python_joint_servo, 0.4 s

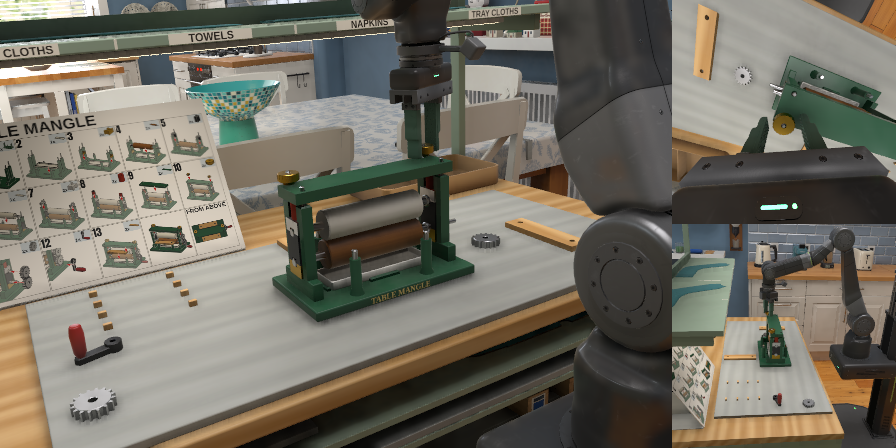R joints 3 27 82 0 72 -27, 531 -89 979, 0 0 -100, -42 91 0, 45. Torso joints 376. Base. Camera -240 480 1184, 84 -44 -32, -49 -87 -7
arm.servo_j([0.048, 0.465, 1.427, -0.005, 1.253, -0.479])
arm.gripper.move(0.045)
torso.move(0.376)
base.move(0.000, 0.000, 0.000)

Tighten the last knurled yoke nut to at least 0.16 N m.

arm.servo_j([0.047, 0.466, 1.425, -0.005, 1.255, -0.477])
arm.gripper.move(0.039)
